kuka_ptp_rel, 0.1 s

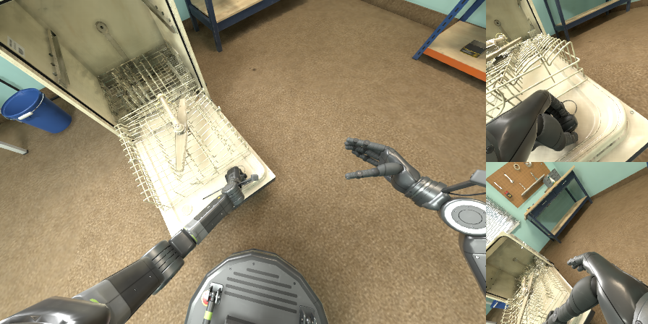R joints 24 44 -4 113 92 -35 37, 561 -191 375, 10 97 -24, 98 -14 -15, 96, tips 15 -12 123, 21 106 124, 4 106 125, -13 107 122, -28 104 102. L joints 37 11 -34 70 -29 -45 95, 582 154 17, 21 -22 -95, -80 -59 -4, 6, tips 15 -22 126, 20 -41 116, 4 -44 116, -11 -44 113, -30 -51 106. Torso joints 6. Camera 328 17 801, 39 17 -91, 18 -98 -11

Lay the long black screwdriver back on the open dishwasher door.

L: GRIP(8.8)
L: SET_thumb({thumb_x -0.1, thumb_y 4.0, thumb_z -0.8})
L: SET_index({index_x 0.5, index_y -1.7, index_z 0.5})
